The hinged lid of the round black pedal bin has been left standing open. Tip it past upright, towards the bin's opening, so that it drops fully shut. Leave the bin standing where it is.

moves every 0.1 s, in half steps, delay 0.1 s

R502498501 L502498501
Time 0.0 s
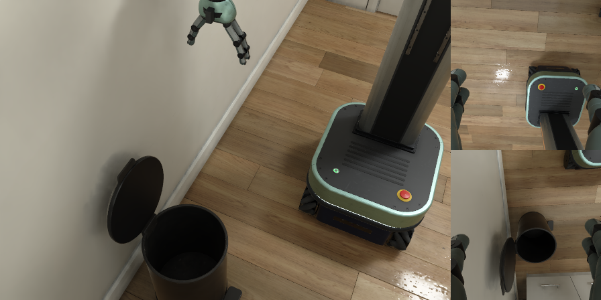C552 R497679467500600500591500458126t500425646i512574647m488574647e512590539 L649679370500600499410500543126t500575645i512426647m488426647e681645438

R502500501 L502502501
R501510503e500512500 L502512501e500514500
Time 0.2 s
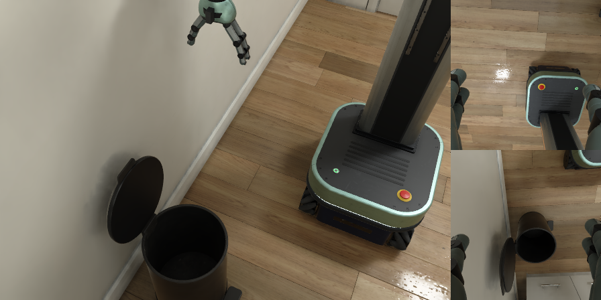C552 R497679467500600500591500458126t500425646i512574647m488574647e513591539 L649679370500600499410500543126t500575645i512426647m488426647e681645438

R501524503e498522499 L502526501e500528500
R504538501e500542500 L502538501e500540500
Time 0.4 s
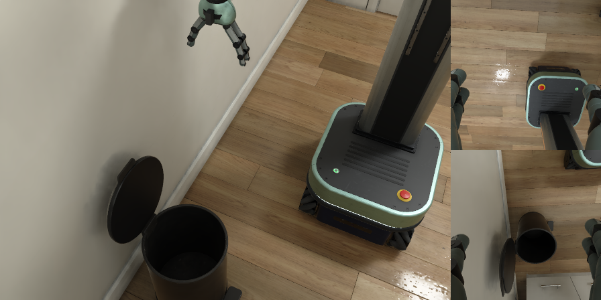C552 R496682467500600500591500458126t500425646i512574647m488574647e513593539 L649682370500600499410500543126t500575645i512426647m488426647e681647439

R503546499e508560501 L502548501e502542501
R502550501e510566502 L502552501e501544503
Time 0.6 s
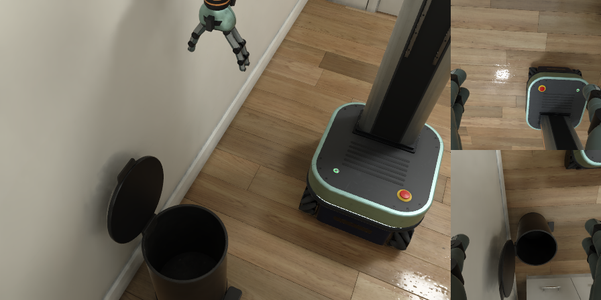C552 R497687467500600500591500458126t500425646i512574647m488574647e513599539 L649687370500600499410500543126t500575645i512426647m488426647e681652439

R502546501e508558501 L502546501e502542501
R502540501e502548501 L502542501e500542500
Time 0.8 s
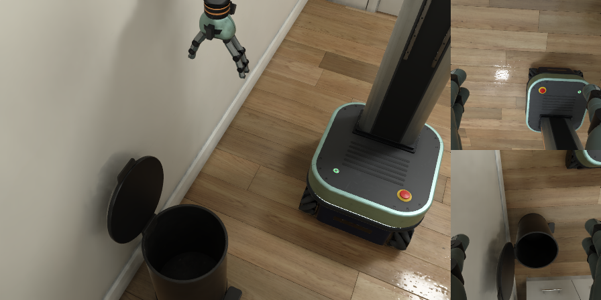C552 R497692467500600500591499458126t500425646i512574647m488574647e514605539 L649692370500600499410500543126t500575645i512426647m488426647e682657439

R502540501e500544500 L502540501e500542500
R502538501e500540500 L502538501e500542500
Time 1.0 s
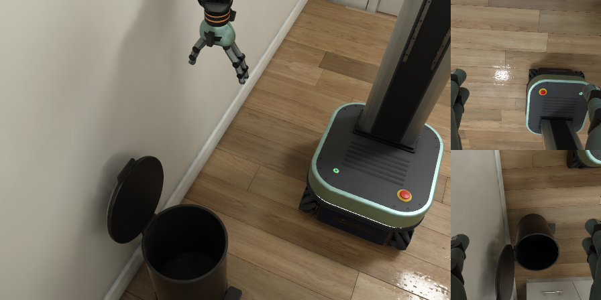C552 R496697467500600500591500458126t500425646i512574647m488574647e514610539 L649697370500600499410500543126t500575645i512426647m488426647e682661439

R504540501e500542500 L502540501e500542500
R502538501e498540499 L502540501e500542500
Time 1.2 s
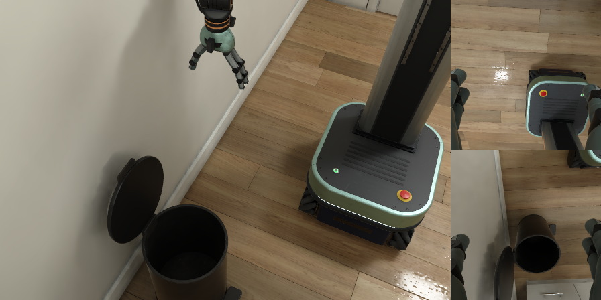C552 R497702467500600500591500458126t500425646i512574647m488574647e514615539 L649702370500600499410500543126t500575645i512426647m488426647e682666439

R502538501e500542500 L502540501e500542500
R502540501e500544500 L502540501e500542500
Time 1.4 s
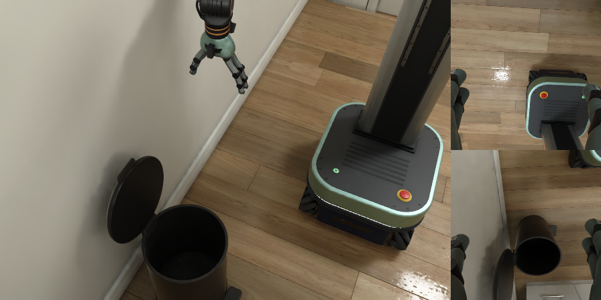C552 R497706467500600500591500458126t500425646i512574647m488574647e514619539 L649706370500600499410500543126t500575645i512426647m488426647e682671439

R502538501e500542500 L502540501e500542500
R502538501e500542500 L502540501e500542500
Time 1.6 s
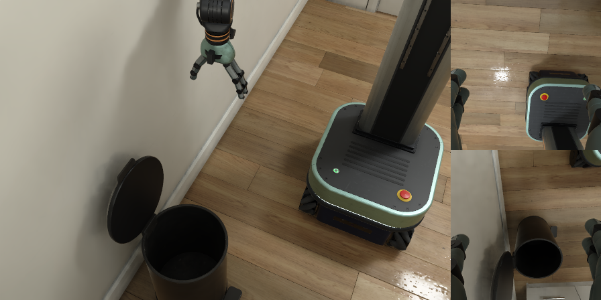C552 R497711467500600500591500458126t500425646i512574647m488574647e514623539 L649711370500600499410500543126t500575645i512426647m488426647e682675439

R502534501e496534499 L502536501e499542497
R502524501e488512497 L502526501e500538496
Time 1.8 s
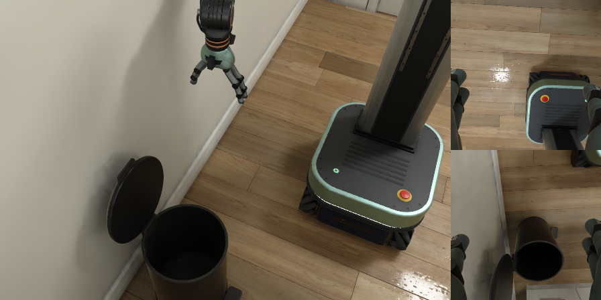C552 R497715467500600500591500458126t500425646i512574647m488574647e514627539 L649715370500600499410500543126t500575645i512426647m488426647e681680439

Re491500496 Le499522497
R502500501
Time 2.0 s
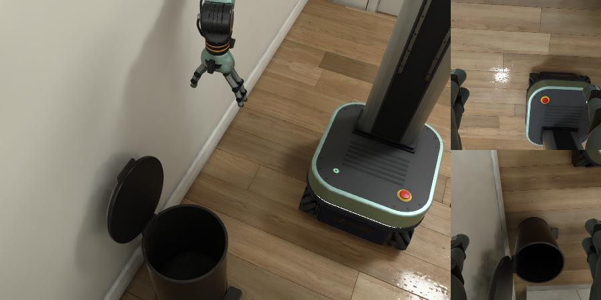C552 R497716467500600500591500458126t500425646i512574647m488574647e512627538 L649716370500600499410500543126t500575645i512426647m488426647e681682438

hold
hold
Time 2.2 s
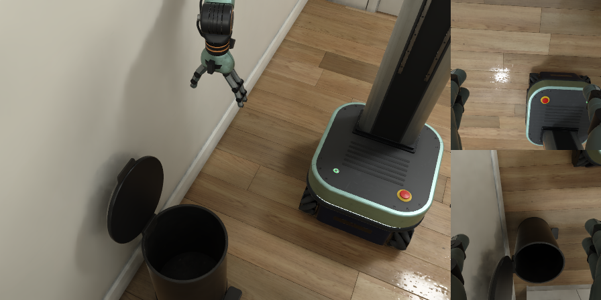C552 R497716467500600500591500458126t500425646i512574647m488574647e512627538 L649716370500600499410500543126t500575645i512426647m488426647e681682438

hold
R489498485492502503500
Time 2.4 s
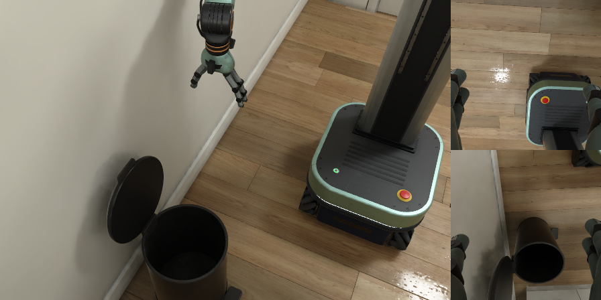C552 R497716467500600500591500458126t500425646i512574647m488574647e512627539 L649716370500600499410500543126t500575645i512426647m488426647e681682438

R474498464483506506500
R461498446476508507500 L502500501
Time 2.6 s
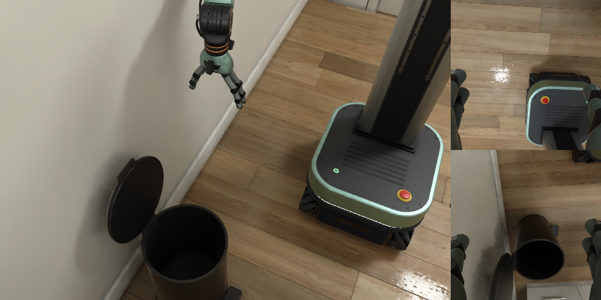C552 R494716463498600494590499457126t500425646i512574647m488574647e513629538 L649716370500600499410500543126t500575645i512426647m488426647e681682438

R452496436470510510500
R448492430470510512500
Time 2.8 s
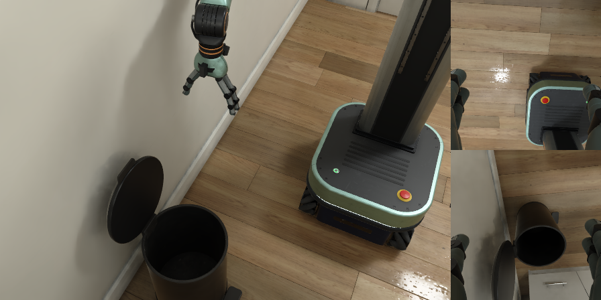C552 R488716456495599484589497454126t500425646i512574647m488574647e515634537 L649716370500600499410500543126t500575645i512426647m488426647e681682438

R445490427468512511500
R447490423468512511500
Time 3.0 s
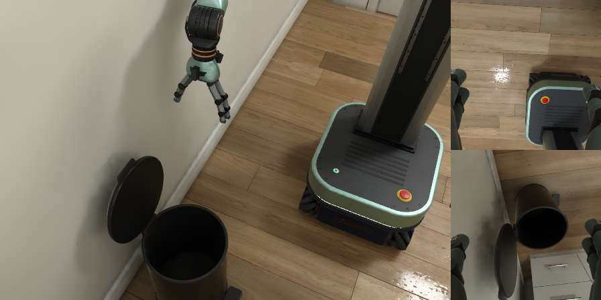C552 R482715448491596473587494450126t500425646i512574647m488574647e517640535 L649716370500600499410500543126t500575645i512426647m488426647e681682438

R449488422467510513500
R453486417467510513500
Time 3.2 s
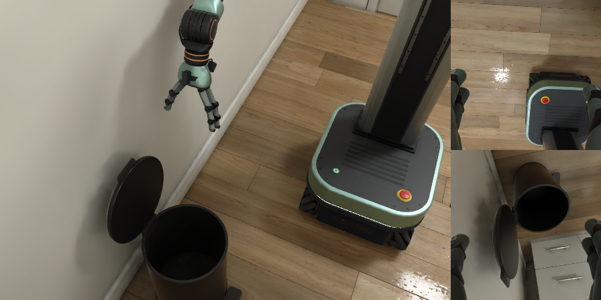C552 R477714439486591462585492448126t500425646i512574647m488574647e519646531 L649716370500600499410500543126t500575645i512426647m488426647e681682438

R457484414468510511500
R463482410468510511500
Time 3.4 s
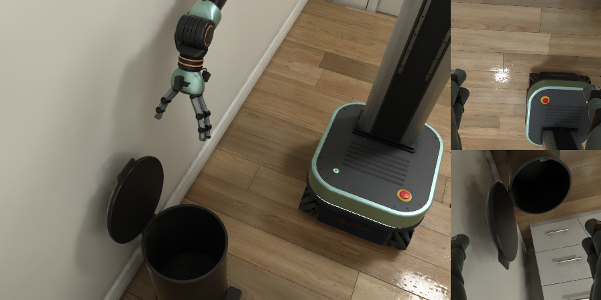C552 R472713430481586453583489446126t500425646i512574647m488574647e521652526 L649716370500600499410500543126t500575645i512426647m488426647e681682438

R468480412470508512500
R475480421474506511500
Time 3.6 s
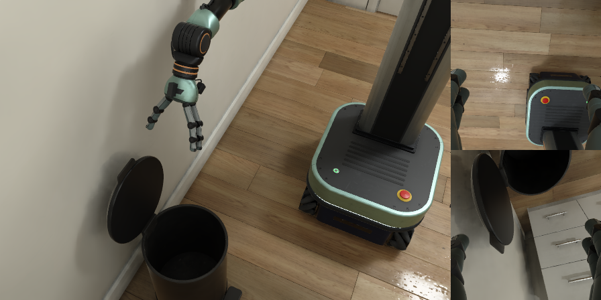C552 R468711420476579444582486445126t500425646i512574647m488574647e523657520 L649716370500600499410500543126t500575645i512426647m488426647e681682438

R482480431479506509500
R489482440482504508500
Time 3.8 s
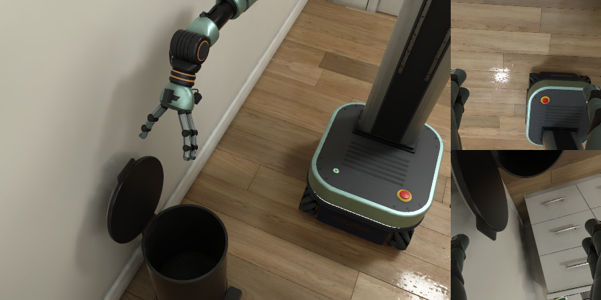C552 R465709412473574439582484445126t500425646i512574647m488574647e525661514 L649716370500600499410500543126t500575645i512426647m488426647e681682439

R495484453487504506500
R499490476492502503500
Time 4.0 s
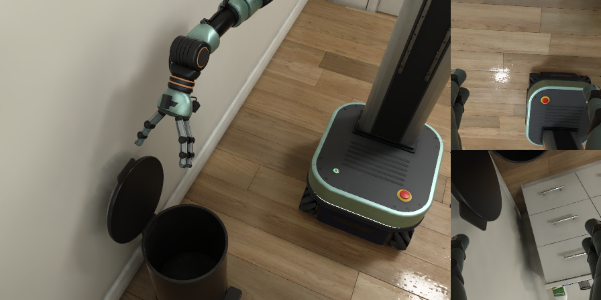C552 R465708407471570435581482444126t500425646i512574647m488574647e526663510 L649716370500600499410500543126t500575645i512426647m488426647e681682439

hold
R502496501
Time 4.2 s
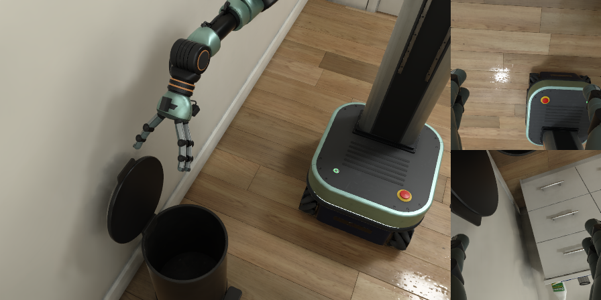C552 R464707406470569434581482444126t500425646i512574647m488574647e527663509 L649716370500600499410500543126t500575645i512426647m488426647e681682439

hold
hold
hold
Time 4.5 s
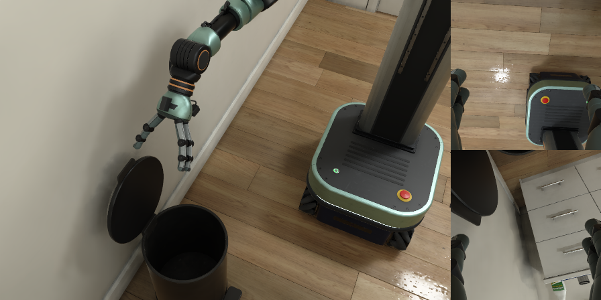C552 R464707406470569434581482445126t500425646i512574647m488574647e527663509 L649716370500600499410500543126t500575645i512426647m488426647e681682439

hold
R503494503
hold
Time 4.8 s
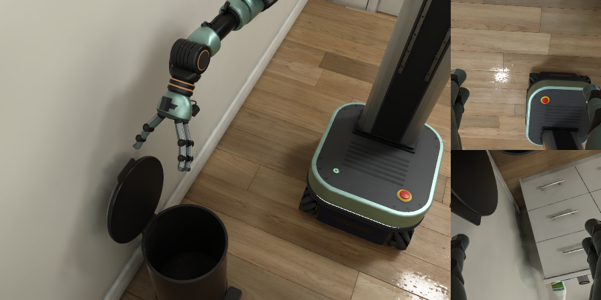C552 R465707406470569434581482445126t500425646i512574647m488574647e527663510 L649716370500600499410500543126t500575645i512426647m488426647e681682439

hold
hold
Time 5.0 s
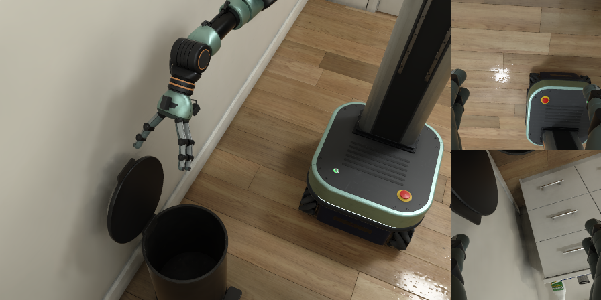C552 R465707406470569434581482445126t500425646i512574647m488574647e526663510 L649716370500600499410500543126t500575645i512426647m488426647e681682439

R477510497
R452522496
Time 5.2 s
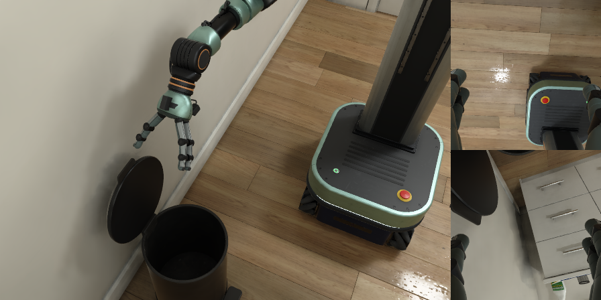C552 R463708406470569434581482445126t500425646i512574647m488574647e526663508 L649716370500600499410500543126t500575645i512426647m488426647e681682439

R440528493
R441530492
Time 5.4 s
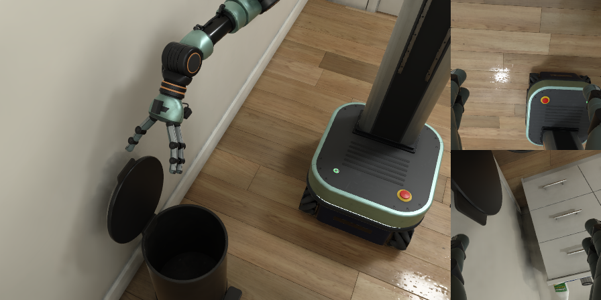C552 R456711405471569434581482445126t500425646i512574647m488574647e525662503 L649716370500600499410500543126t500575645i512426647m488426647e681682439

R451532489
R462534487
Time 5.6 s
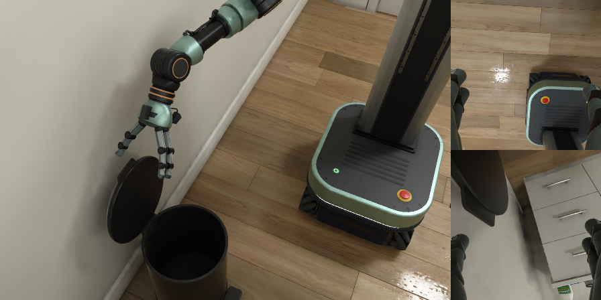C552 R450715404471569434581482445126t500425646i512574647m488574647e524661496 L649716370500600499410500543126t500575645i512426647m488426647e681682439

R475534488
R483532489
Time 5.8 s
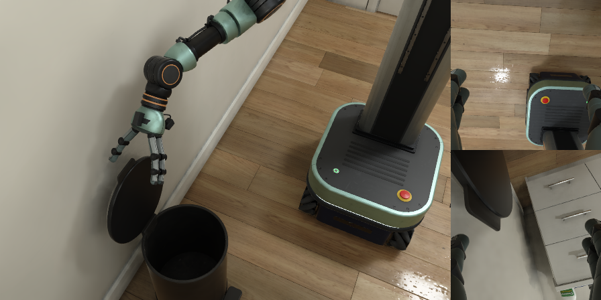C552 R447719402471569434581482445126t500425646i512574647m488574647e524659490 L649716370500600499410500543126t500575645i512426647m488426647e681682439

R492530493
R501526492
